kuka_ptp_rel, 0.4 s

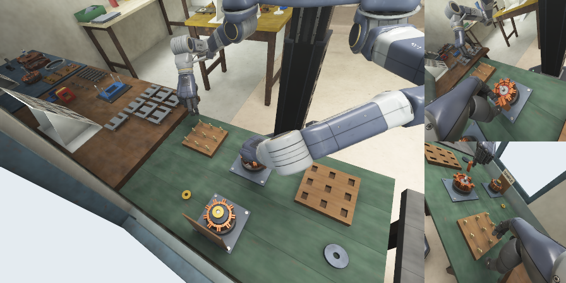R joints 102 59 -76 127 79 -82 -12, 346 -296 928, 0 0 -100, 87 50 0, 52, tips 15 14 124, 24 81 126, 6 80 125, -10 40 66, -21 39 59. L joints 23 96 -101 65 137 -81 -80, 473 49 932, -10 5 -99, 47 89 0, 0, tips 15 -38 124, 16 -58 125, 7 -45 63, -10 -42 56, -22 -42 51. Torso joints 527. Base. Camera 780 165 1441, -46 -45 -77, -53 83 -17

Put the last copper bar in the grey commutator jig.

R: PTP_REL {A1 0.11, A2 -0.18, A3 -0.27, A4 -0.02, A5 -0.23, A6 0.10, A7 -0.14}
R: GRIP(51.6)
L: PTP_REL {A1 -1.86, A2 1.35, A3 -1.81, A4 4.83, A5 0.07, A6 13.28, A7 15.58}
SET_torso({t1 1.2})
